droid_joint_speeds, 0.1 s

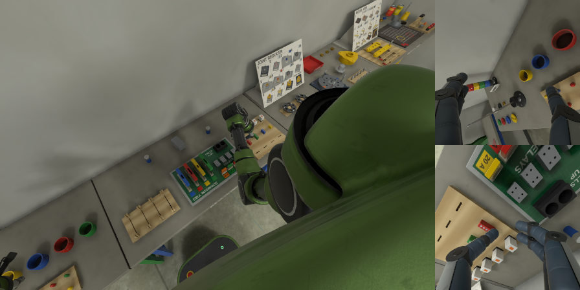R joints 27 12 84 -38 -99 -76, 476 -495 92, 14 -6 -99, 69 73 5, 28, tips 0 -23 146, 12 22 146, -12 22 147. L joints 37 1 120 0 -109 0, 474 511 248, 63 47 -62, -50 -37 -78, 126, tips 0 75 145, 12 -74 147, -12 -74 147. Torso joints 775. Base. Head -37 57. Camera 90 -42 927, 43 -33 -84, -60 -80 0

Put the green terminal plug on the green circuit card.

[0.48, 0.00, -0.09, 0.41, 1.17, -1.43, 0.77, 0.000, 0.000, 0.000, 0.000, 0.000, 0.000, 0.000, 0.000, 0.000, -0.01, 0.00, -0.01, 0.00, 0.00, 0.00, 0.00, 0.000, 0.000, 0.000, 0.000, 0.000, 0.000, 0.000, 0.000, 0.000, 0.000, 0.000, 0.000, 0.00, 0.00, 0.00]
